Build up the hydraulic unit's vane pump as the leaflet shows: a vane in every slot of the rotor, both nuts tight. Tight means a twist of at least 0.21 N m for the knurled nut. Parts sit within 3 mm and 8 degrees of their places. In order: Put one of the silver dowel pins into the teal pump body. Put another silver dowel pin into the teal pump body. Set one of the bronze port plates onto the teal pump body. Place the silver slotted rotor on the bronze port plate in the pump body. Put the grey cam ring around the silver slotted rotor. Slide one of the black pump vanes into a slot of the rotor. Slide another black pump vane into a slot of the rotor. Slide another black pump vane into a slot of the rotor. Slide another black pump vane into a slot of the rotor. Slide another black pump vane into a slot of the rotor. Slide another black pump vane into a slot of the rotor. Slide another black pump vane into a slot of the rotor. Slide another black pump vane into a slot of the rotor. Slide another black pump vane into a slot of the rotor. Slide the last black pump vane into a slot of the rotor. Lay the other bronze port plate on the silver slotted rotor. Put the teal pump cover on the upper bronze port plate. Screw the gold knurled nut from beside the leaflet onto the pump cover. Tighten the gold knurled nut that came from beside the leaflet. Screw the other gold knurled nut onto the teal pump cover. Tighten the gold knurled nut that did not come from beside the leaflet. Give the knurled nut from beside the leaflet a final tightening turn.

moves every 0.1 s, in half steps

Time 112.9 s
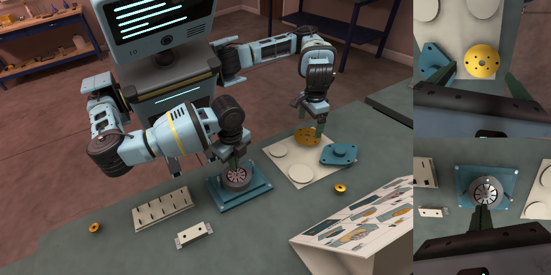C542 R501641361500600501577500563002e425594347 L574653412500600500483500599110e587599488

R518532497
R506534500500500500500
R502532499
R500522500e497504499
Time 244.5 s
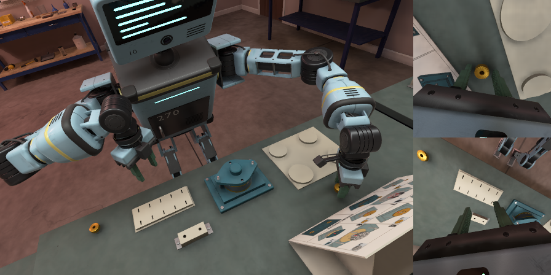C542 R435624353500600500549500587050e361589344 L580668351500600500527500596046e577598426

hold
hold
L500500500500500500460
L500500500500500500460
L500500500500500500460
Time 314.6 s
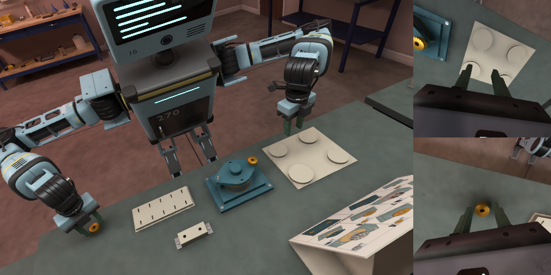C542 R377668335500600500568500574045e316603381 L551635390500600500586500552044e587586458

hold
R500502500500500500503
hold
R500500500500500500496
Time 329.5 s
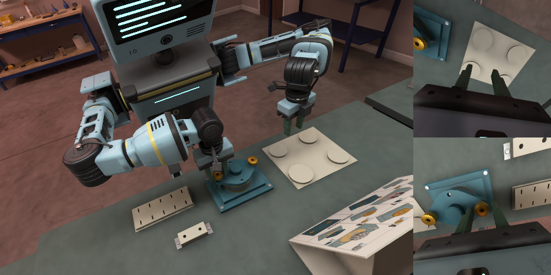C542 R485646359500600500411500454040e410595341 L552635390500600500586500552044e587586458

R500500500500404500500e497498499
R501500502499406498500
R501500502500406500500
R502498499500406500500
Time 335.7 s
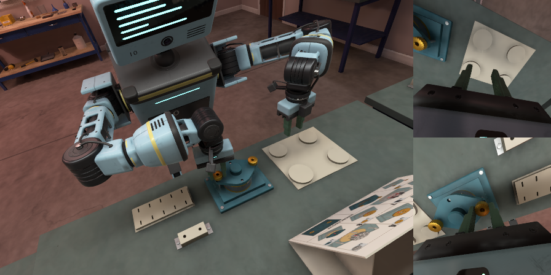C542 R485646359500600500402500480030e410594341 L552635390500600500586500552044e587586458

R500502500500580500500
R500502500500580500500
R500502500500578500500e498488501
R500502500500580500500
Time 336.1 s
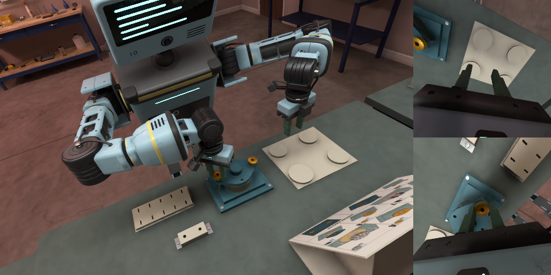C542 R485646359500600500411500545030e410593341 L551635390500600500586500552044e587586458

R500502500500576500500
R500502500500562500500
R500502500500544500500
R500502500500524500500
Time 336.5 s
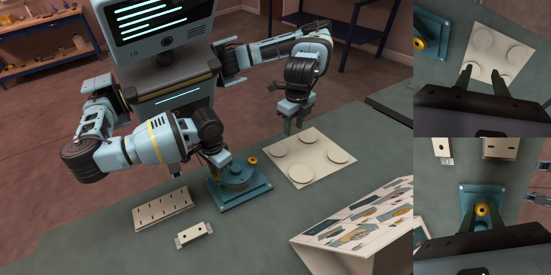C542 R485646359500600500441500580030e410592341 L551635390500600500586500552044e587586458

R500502500500508500500
hold
hold
R500502500500500500515
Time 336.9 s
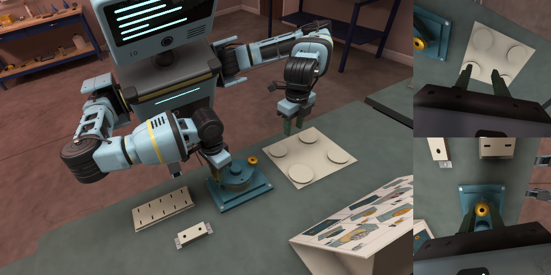C542 R485646359500600500444500583030e410592341 L551635390500600500586500552044e587586458

R500502500500500500510
hold
hold
R500498500500488500500
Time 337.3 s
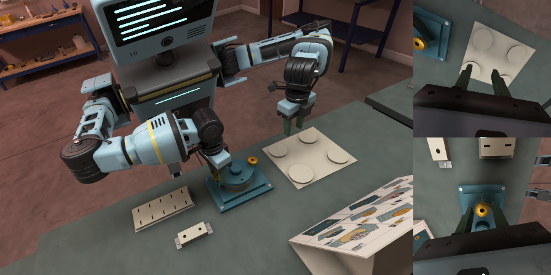C542 R485647359500600500443500582040e410592341 L552635390500600500586500552044e587586458

R500498500500468500500
R500500500500442500500
R500500500500418500500
R500500500500406500500
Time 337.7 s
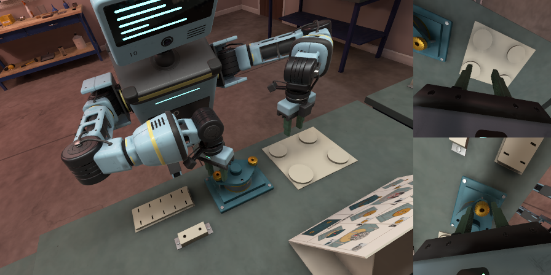C542 R485646359500600500411500546040e410593341 L552635390500600500586500552044e587586458

R500500500500400500500
R500500500500400500500
R500500500500400500500
R500500500500400500500e500500500
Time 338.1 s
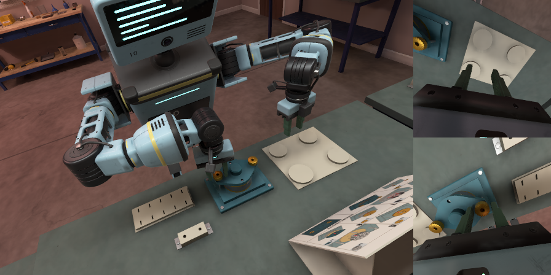C542 R485646359500600500404500473040e411595341 L552635390500600500586500552044e587586458

R500500500500398500500e500500500
R500500500500400500500e500504500
R500502500500400500500e500506500
R500500500499400498500
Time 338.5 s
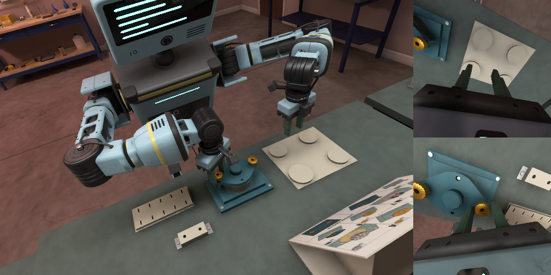C542 R485647359500600500449500414040e411595341 L552634390500600500586500552044e587586458

R500500500500400500500
R500500500500400500500
R502500499500400500500
R500500500500400500500
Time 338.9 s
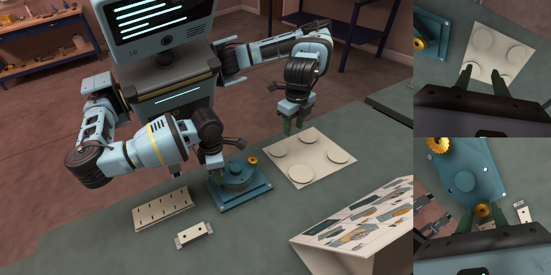C542 R485646359500600500521500402040e410597341 L552635390500600500586500552044e587586458

R500500500500398500500
R500500500500398500500
R500500500500400500500
R500500500500400500500
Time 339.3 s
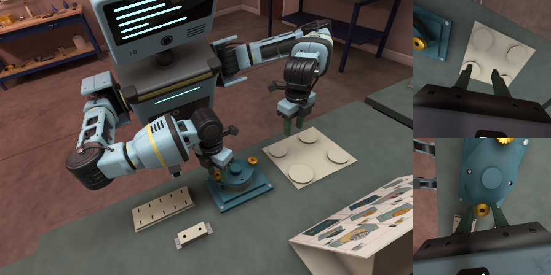C542 R485646359500600500582500443040e410598341 L552635390500600500586500552044e587586458

R500500500500400500500
R500500500501400502500e500498500
R500500500501400502500e500496500
R500500500500398500500
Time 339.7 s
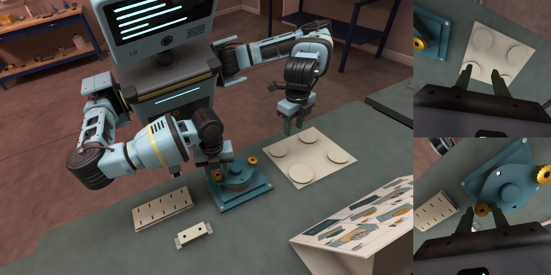C542 R485646359500600500600500506040e411598341 L552635390500600500586500552044e587586458

R500500500500400500500
R500500500500400500500
R500500500500400500500
R500500500500402500500
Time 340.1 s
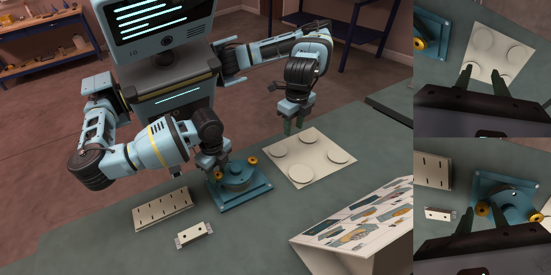C542 R485646359500600500562500579040e411599341 L552635390500600500586500552044e587586458

R500500500500400500500
R500500500500410500500
R500500500500432500500
R500500500500458500500
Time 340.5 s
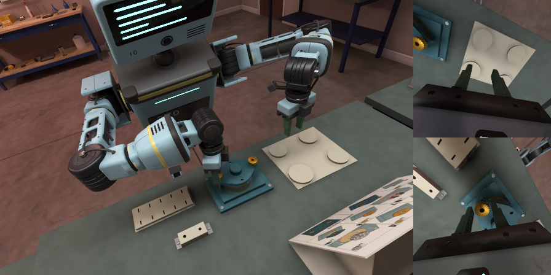C542 R485646359500600500511500599040e411600341 L552635390500600500586500552044e587586458

R500500500500480500500
hold
hold
R500500500500502500460
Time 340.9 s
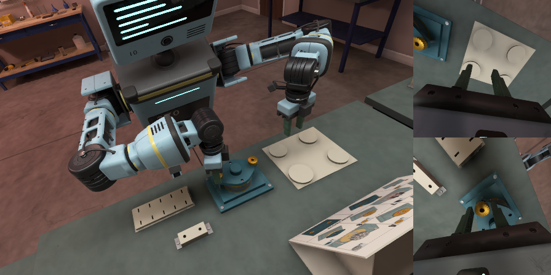C542 R485646359500600500503500600040e411600341 L552635390500600500586500552044e587586458

hold
hold
hold
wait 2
R500500500500516500500
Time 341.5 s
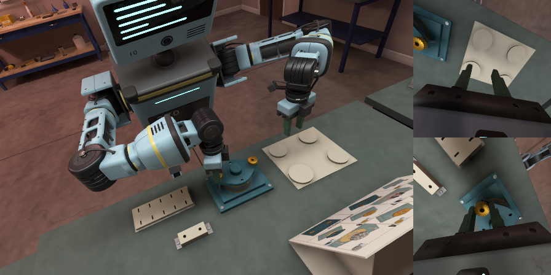C542 R485646359500600500503500600030e411600341 L552635390500600500586500552044e587586458

R500500500500536500500
R500500500500556500500e498492501
R500500500500570500500e498490501
R500500500500578500500
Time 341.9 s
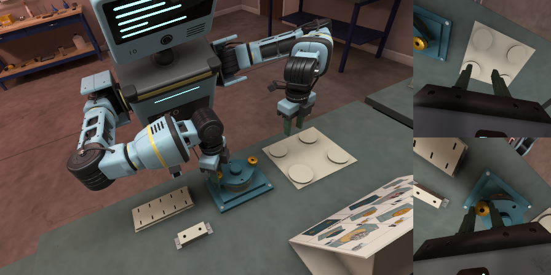C542 R485646359500600500540500592030e411599341 L552634389500600500586500552044e587585458

R500500500500580500500
R500500500500580500500
R501500502500578500500
R501500502500580500500
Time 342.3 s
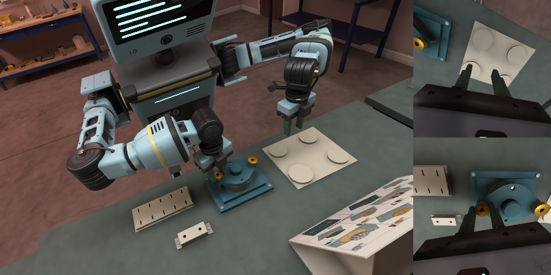C542 R485646359500600500581500559030e411599341 L551635390500600500586500552044e587586458

R500500500500580500500
R500500500500578500500
R500500500500578500500
R500500500500580500500e500492500
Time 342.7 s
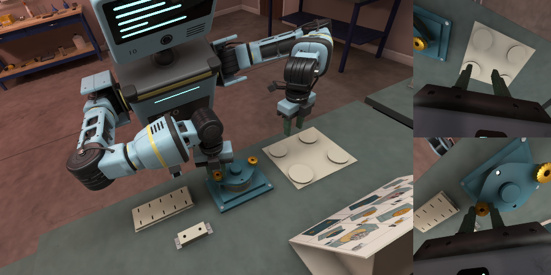C542 R485647359500600500600500504030e411599341 L551635390500600500586500552044e587586458

R501502502500580500500
R501502502500580500500
R501502502500578500500
R501500502500578500500
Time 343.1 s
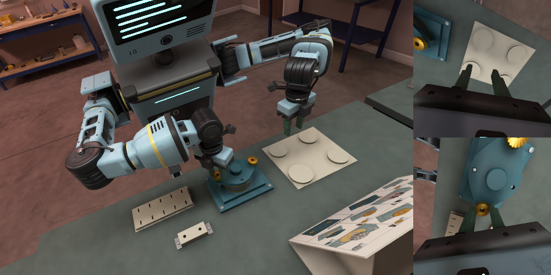C542 R485647359500600500580500441030e410598341 L551635390500600500586500552044e587586458

R501500502500578500500
R501500502500580500500
R501502502500580500500
R500502500500578500500e500492500
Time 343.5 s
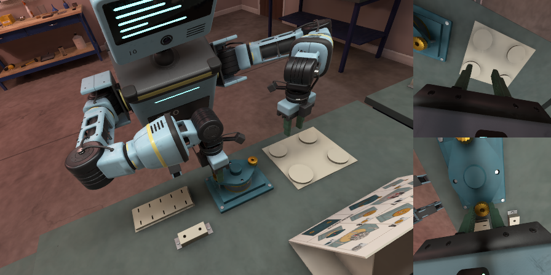C542 R485647359500600500540500408030e410597341 L551635390500600500586500552044e587586458

R500502500500578500500
R500502500500580500500
R500502500500578500500
R500502500500580500500
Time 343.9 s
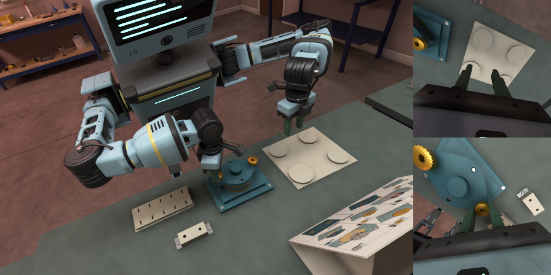C542 R485647359500600500475500403030e410596341 L551635390500600500586500552044e587586458

R500502500500580500500
R500502500500578500500
R500502500500578500500
R500502500500580500500
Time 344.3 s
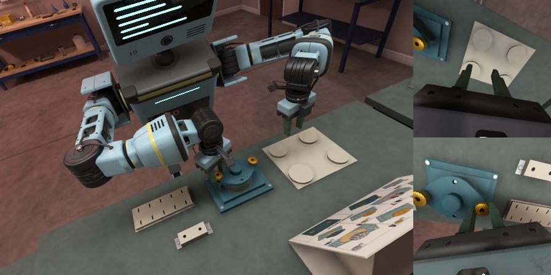C542 R485647359500600500425500433030e410596341 L552635390500600500586500552044e587586458

R500502500500580500500e498490501
R500502500500580500500
R500502500500580500500
R500502500500580500500
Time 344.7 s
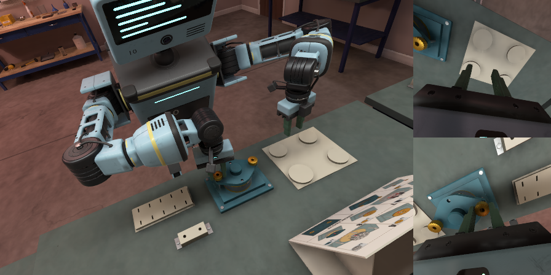C542 R485647359500600500401500488030e410594341 L552635390500600500586500552044e587586458

R500502500500578500500
R500502500500578500500
R500500500500578500500
R500500500500580500500
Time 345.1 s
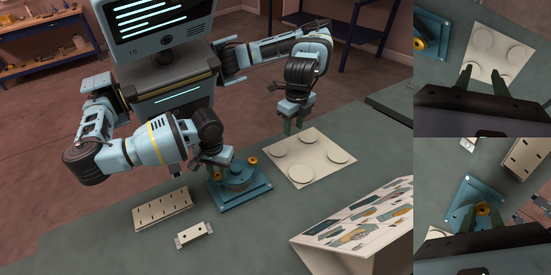C542 R485647359500600500408500538030e410594341 L551635390500600500586500552044e587586458

R500500500500578500500
R500500500500562500500
R500500500500544500500
R500500500500524500500
